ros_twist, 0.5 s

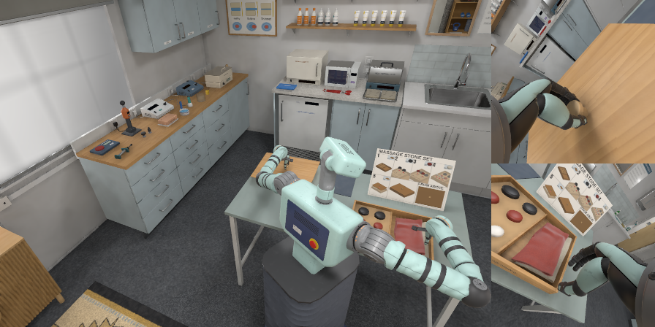R 455 -254 188, 0 0 -100, 94 34 -1, 34, tips 13 16 105, 18 63 105, 3 63 105. L 440 694 89, 0 1 -100, -85 -53 0, 22, tips 13 -21 105, 18 -57 107, 4 -55 107. Base. Camera -690 -567 1296, 44 69 -57, 82 -57 -6

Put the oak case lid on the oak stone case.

right_twist: {linear: {x: 0.000, y: 0.000, z: 0.000}, angular: {x: 0.00, y: 0.00, z: 0.00}}
right_gripper: {position: 0.034}
right_thumb: {thumb_x: 0.000, thumb_y: 0.000, thumb_z: 0.000}
right_index: {index_x: 0.000, index_y: 0.000, index_z: 0.000}
right_middle: {middle_x: 0.000, middle_y: 0.000, middle_z: 0.000}
left_twist: {linear: {x: 0.001, y: -0.135, z: 0.065}, angular: {x: -0.01, y: 0.00, z: -0.02}}
left_gripper: {position: 0.007}
left_thumb: {thumb_x: 0.000, thumb_y: 0.000, thumb_z: 0.000}
left_index: {index_x: 0.000, index_y: 0.000, index_z: 0.000}
left_middle: {middle_x: 0.000, middle_y: 0.000, middle_z: 0.000}
cmd_vel: {linear: {x: 0.000, y: 0.000}, angular: {z: 0.000}}
